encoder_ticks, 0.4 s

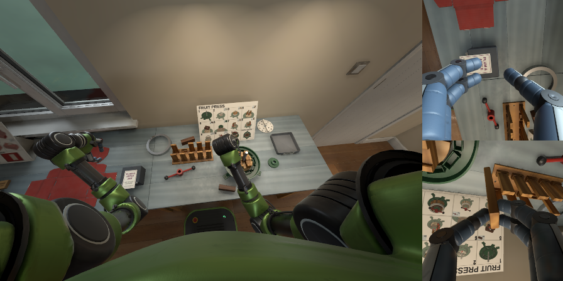R joints -25 -6 125 -38 -100 -89, 465 -107 246, 32 20 -93, -34 94 8, 6, tips 0 -10 144, 12 13 146, -12 12 146. L joints 42 12 118 25 -96 135, 457 520 314, 3 17 -99, 99 -17 0, 29, tips 0 24 145, 12 -23 146, -12 -22 147. Torso joints 740. Base. Head -6 59. Camera 101 -5 950, 51 -5 -86, -10 -99 0
1762,1981,3471,1616,915,1031,6,0,-10,144,12,13,146,-12,12,146,2529,2190,3386,2337,956,3581,29,0,24,145,12,-23,146,-12,-22,147,740,0,0,2048,1982,2719

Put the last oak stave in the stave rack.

1734,2056,3398,1702,1016,886,0,0,8,135,12,-3,140,-12,-3,139,2529,2190,3386,2337,956,3581,29,0,24,145,12,-23,146,-12,-22,147,740,0,0,2048,1982,2719
